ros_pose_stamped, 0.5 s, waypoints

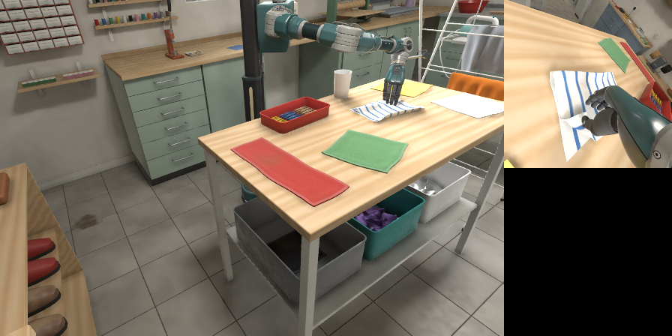R 601 -235 874, 0 3 -100, -22 -97 -3, 29, tips 16 44 122, 21 88 127, 4 89 126, -12 90 122, -27 92 108. Camera 283 -1646 1379, -21 82 -54, 98 21 -6
pose: {position: {x: 0.6007, y: -0.2347, z: 0.8737}, orientation: {x: -0.994, y: 0.111, z: 0.000, w: 0.015}}
gripper: {position: 0.0292}
thumb: {thumb_x: 0.0155, thumb_y: 0.0443, thumb_z: 0.1223}
index: {index_x: 0.0208, index_y: 0.0876, index_z: 0.1272}
middle: {middle_x: 0.0042, middle_y: 0.0893, middle_z: 0.1257}
ring: {ring_x: -0.0122, ring_y: 0.0903, ring_z: 0.1216}
little: {little_x: -0.0274, little_y: 0.0915, little_z: 0.1084}

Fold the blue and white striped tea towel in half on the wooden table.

pose: {position: {x: 0.6002, y: -0.2349, z: 0.8626}, orientation: {x: -0.994, y: 0.111, z: -0.001, w: 0.015}}
gripper: {position: 0.0308}
thumb: {thumb_x: 0.0154, thumb_y: 0.0438, thumb_z: 0.1228}
index: {index_x: 0.0208, index_y: 0.0899, index_z: 0.1252}
middle: {middle_x: 0.0042, middle_y: 0.0895, middle_z: 0.1257}
ring: {ring_x: -0.0130, ring_y: 0.0901, ring_z: 0.1212}
little: {little_x: -0.0272, little_y: 0.0920, little_z: 0.1083}
